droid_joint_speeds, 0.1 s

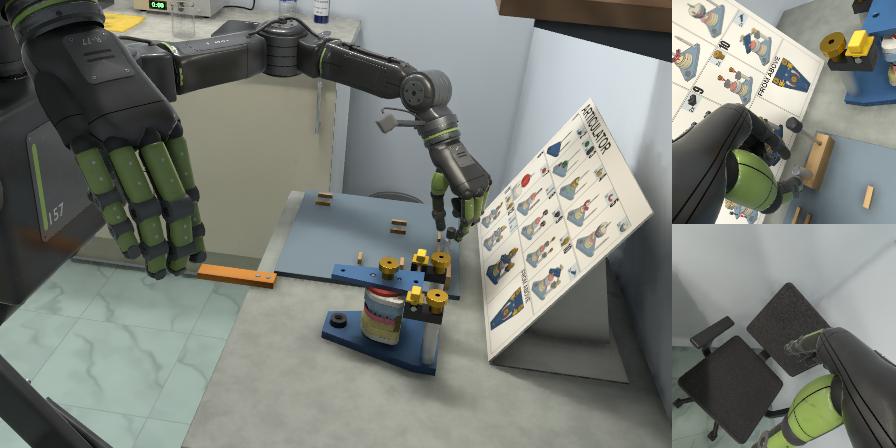R joints 149 61 -96 113 -84 114 -105, 357 -308 379, 0 0 -100, 86 -51 0, 96, tips 15 -12 123, 21 106 124, 4 106 125, -13 107 122, -28 104 102. L joints 94 56 -95 83 100 -53 -13, 581 280 90, 0 0 -100, -80 60 0, 11, tips 15 -28 124, 15 -65 126, 6 -43 74, -10 -40 67, -22 -39 60. Torso joints 380. Base. Camera 583 -726 645, -16 85 -49, 97 22 7

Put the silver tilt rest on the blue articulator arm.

[0.00, 0.00, 0.00, 0.00, 0.00, 0.00, 0.00, 0.00, 0.000, 0.000, 0.000, 0.000, 0.000, 0.000, 0.000, 0.000, 0.000, 0.000, 0.000, 0.000, 0.000, 0.000, 0.000, -0.14, 0.00, -0.01, 0.02, -0.07, 0.14, 0.00, 0.88, 0.000, 0.000, 0.000, 0.000, 0.000, 0.000, 0.000, 0.000, 0.000, 0.000, 0.000, 0.000, 0.000, 0.000, 0.000, 0.000, 0.000, 0.000, 0.00]
